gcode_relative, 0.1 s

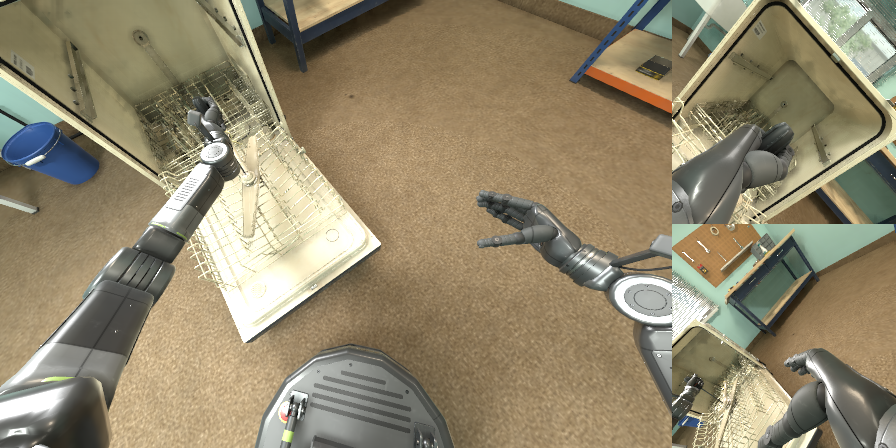R 561 -192 375, 10 97 -24, 98 -14 -15, 96, tips 15 -12 123, 21 106 124, 4 106 125, -13 107 122, -28 104 102. L 828 490 398, 99 -9 -7, -9 -100 0, 0, tips 36 -75 94, 21 -41 68, 6 -38 66, -9 -40 63, -25 -31 59. Camera 327 17 801, 39 17 -91, 18 -98 -11

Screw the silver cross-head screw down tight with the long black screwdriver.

T1 G91 G1 X0.0 Y0.1 Z0.0
T2 G91 G1 X-1.3 Y-10.5 Z0.7 A0.1 B-0.1 C-6.3 S0.0
